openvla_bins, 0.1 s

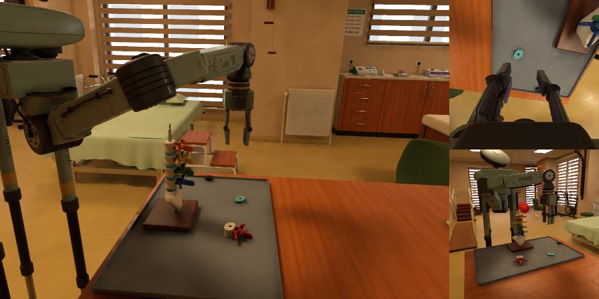R 37 -35 974, -3 95 31, -99 0 -11, 45. Base. Camera 501, 2 -95 -32

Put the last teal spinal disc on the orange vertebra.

131 134 132 127 141 133 95 128 128 128
